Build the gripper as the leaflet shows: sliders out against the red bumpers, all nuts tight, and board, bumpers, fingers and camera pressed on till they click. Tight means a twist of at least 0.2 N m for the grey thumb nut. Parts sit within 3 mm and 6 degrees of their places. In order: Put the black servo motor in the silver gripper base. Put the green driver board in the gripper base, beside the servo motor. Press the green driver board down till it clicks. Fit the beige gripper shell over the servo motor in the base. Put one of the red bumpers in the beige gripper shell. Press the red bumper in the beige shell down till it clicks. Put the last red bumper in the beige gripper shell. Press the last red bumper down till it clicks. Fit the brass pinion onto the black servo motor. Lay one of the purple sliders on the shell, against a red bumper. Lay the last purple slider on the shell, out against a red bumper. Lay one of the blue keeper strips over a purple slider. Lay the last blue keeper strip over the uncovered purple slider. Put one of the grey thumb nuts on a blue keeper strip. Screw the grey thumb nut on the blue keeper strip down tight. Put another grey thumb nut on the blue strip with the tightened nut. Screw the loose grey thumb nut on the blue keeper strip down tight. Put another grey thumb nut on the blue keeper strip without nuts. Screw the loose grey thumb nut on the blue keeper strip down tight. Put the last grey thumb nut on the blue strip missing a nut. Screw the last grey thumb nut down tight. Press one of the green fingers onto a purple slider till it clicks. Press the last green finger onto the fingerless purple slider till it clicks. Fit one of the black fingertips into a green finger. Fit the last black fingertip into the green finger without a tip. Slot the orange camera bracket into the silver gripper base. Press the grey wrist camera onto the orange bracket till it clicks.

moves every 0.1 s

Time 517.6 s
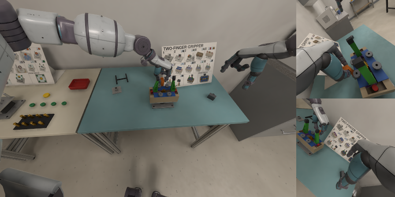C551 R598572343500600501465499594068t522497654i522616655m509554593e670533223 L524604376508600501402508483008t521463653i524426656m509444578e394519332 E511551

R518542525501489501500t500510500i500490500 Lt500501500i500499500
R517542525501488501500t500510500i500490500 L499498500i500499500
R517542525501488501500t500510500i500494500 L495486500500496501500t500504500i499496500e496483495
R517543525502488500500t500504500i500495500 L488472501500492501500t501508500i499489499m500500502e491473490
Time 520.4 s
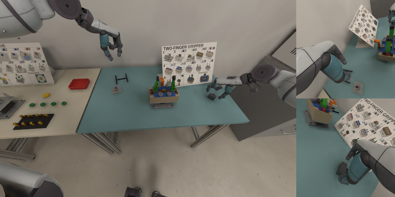C551 R614628367496600503429495570043t521515653i521601655m509554593e664551242 L455566379501600500441500419019t521469653i522414655m508446592e348513289 E511551

R500513500
R500506500
hold
hold
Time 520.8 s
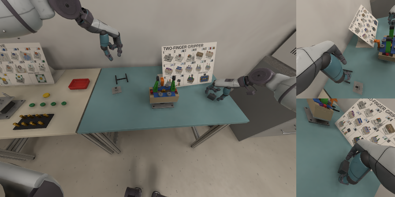C551 R614631367496600504429495570043t521515653i521601655m509554593e664553243 L455565379501600500441500419019t521469653i522414655m508446592e348513289 E511551

hold
Rt500503500i500496500
Rt500505500i500495500
Ri500495500
Rt500504500i500495500
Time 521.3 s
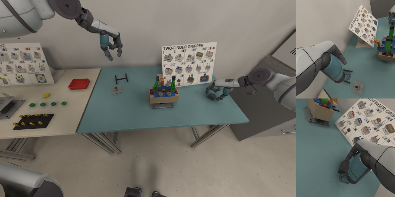C551 R614631367496600504429495570037t521519653i521596655m509554593e664553243 L455566379501600500441500419019t521469653i522414655m508446592e348513289 E511551

Rt500504500i501495500
Rt500504500i501495500
Rt500504500i500495500
Rt500504500i500495500
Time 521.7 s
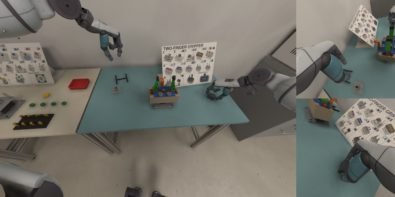C551 R614632367496600504429495570029t521523653i522591655m509554593e664553243 L455566379501600500441500419019t521469653i522414655m508446592e348513289 E511551

Rt500504500i500495500
Rt501505500i501495500
Rt500502499i500497499
Rt501508498i501491498m500500497
Rt501514497i502486497m500499496
Rt501517497i502484497
